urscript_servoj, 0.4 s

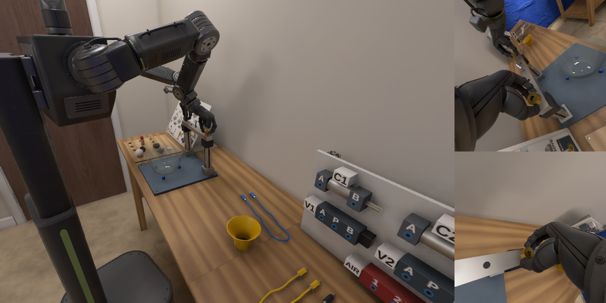R joints 111 11 -139 106 78 -74 151, 494 -129 227, 0 0 -100, 54 -84 0, 23, tips 11 21 105, 20 55 105, 5 57 105, -8 36 47, -18 35 43. L joints 85 32 -104 72 128 -59 -77, 546 98 226, 0 1 -100, 21 98 1, 21, tips 12 -24 104, 22 -60 107, 5 -54 105, -9 -36 47, -18 -35 43. Torso joints 851. Base. Camera -139 -853 590, 65 62 -44, 69 -72 2
servoj([1.9435, 0.1962, -2.4248, 1.8566, 1.3580, -1.2873, 2.6420]) # right
rq_move(183) # right
set_thumb([0.011, 0.021, 0.105]) # right
set_index([0.020, 0.055, 0.105]) # right
set_middle([0.005, 0.057, 0.105]) # right
set_ring([-0.008, 0.036, 0.047]) # right
set_little([-0.018, 0.035, 0.043]) # right
servoj([1.4857, 0.5514, -1.8198, 1.2616, 2.2333, -1.0315, -1.3392]) # left
rq_move(190) # left
set_thumb([0.012, -0.024, 0.104]) # left
set_index([0.022, -0.060, 0.107]) # left
set_middle([0.005, -0.054, 0.105]) # left
set_ring([-0.009, -0.036, 0.047]) # left
set_little([-0.018, -0.035, 0.043]) # left
set_torso([0.851])
set_base([0.000, 0.000, 0.0000])

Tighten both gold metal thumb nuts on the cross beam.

servoj([1.9166, 0.4929, -2.4032, 2.0819, 0.7820, -1.0650, 2.1195]) # right
rq_move(145) # right
set_thumb([0.012, 0.015, 0.105]) # right
set_index([0.020, 0.062, 0.106]) # right
set_middle([0.005, 0.063, 0.105]) # right
set_ring([-0.008, 0.034, 0.054]) # right
set_little([-0.018, 0.034, 0.047]) # right
servoj([1.8266, 0.5727, -2.3358, 1.6661, 1.8254, -0.2972, -0.0934]) # left
rq_move(141) # left
set_thumb([0.013, -0.016, 0.104]) # left
set_index([0.021, -0.064, 0.105]) # left
set_middle([0.006, -0.066, 0.105]) # left
set_ring([-0.009, -0.035, 0.051]) # left
set_little([-0.018, -0.033, 0.048]) # left
set_base([0.000, 0.000, -0.0001])
